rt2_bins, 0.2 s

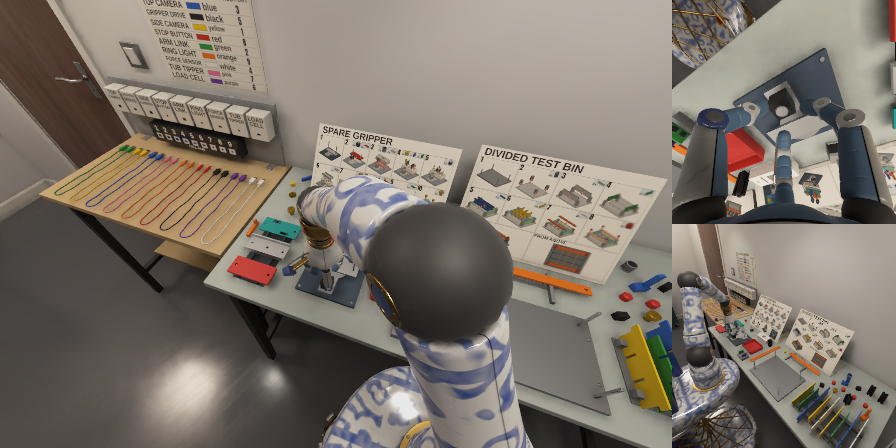R 348 324 879, 4 -2 -100, 87 49 2, 42, tips 0 -29 147, 25 15 147, -25 15 147. Base. Camera 14 177 1477, 63 22 -75, 33 -94 0

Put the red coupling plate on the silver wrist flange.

0 127 145 136 128 128 124 148 128 119 128 135 132 128 121 132 128 128 128 128
